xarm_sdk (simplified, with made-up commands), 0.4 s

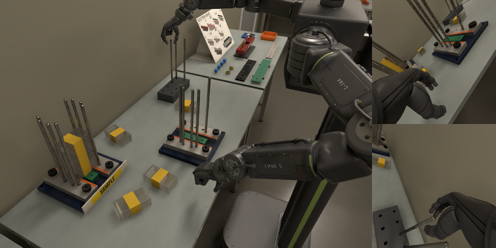R 676 -185 266, 0 0 -100, 88 48 0, 26, tips 12 20 104, 20 58 105, 5 59 105, -8 33 55, -17 32 50. L 248 399 73, 0 0 -100, -96 27 0, 43, tips 13 -11 104, 20 -67 105, 5 -67 105, -8 -34 55, -18 -33 50. Base. Camera 103 882 691, 33 -72 -61, -91 -42 1
right.set_servo_cartesian([675.8, -185.3, 266.3, -179.8, 0.0, 118.9])
right.set_gripper_position(271)
right.move_thumb(12.3, 20.2, 104.3)
right.move_index(20.4, 58.1, 105.1)
right.move_middle(5.0, 59.0, 104.9)
right.move_ring(-8.0, 33.4, 55.3)
right.move_little(-17.4, 32.4, 49.7)
left.set_servo_cartesian([247.7, 399.2, 73.2, -179.7, 0.0, -105.8])
left.set_gripper_position(449)
left.move_thumb(12.9, -11.5, 104.0)
left.move_index(20.3, -66.7, 105.4)
left.move_middle(5.4, -66.6, 105.5)
left.move_ring(-8.2, -33.9, 55.3)
left.move_little(-18.2, -33.1, 49.7)
base.move(0.0, 0.0, 0.0)

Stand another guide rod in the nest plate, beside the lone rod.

right.set_servo_cartesian([675.5, -185.4, 263.2, -179.8, -0.1, 118.9])
right.set_gripper_position(213)
right.move_thumb(12.3, 25.2, 104.3)
right.move_index(20.4, 54.1, 105.1)
right.move_middle(5.0, 55.0, 104.9)
right.move_ring(-8.1, 33.4, 55.4)
right.move_little(-17.4, 32.4, 49.8)
left.set_gripper_position(447)
left.move_thumb(12.8, -11.5, 104.0)
left.move_little(-18.1, -33.0, 49.5)
base.move(0.1, 0.1, 0.0)
